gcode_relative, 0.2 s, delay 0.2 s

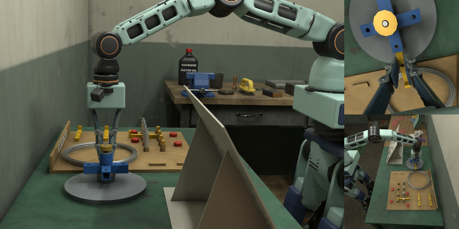R 687 103 921, 0 0 -100, 100 6 0, 13. Base. Camera 640 1147 1249, -11 -97 -21, -99 11 4

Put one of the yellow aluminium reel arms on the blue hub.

G91 G1 X5.0 Y0.5 Z0.0 A0.0 B0.1 C4.0 S6.9
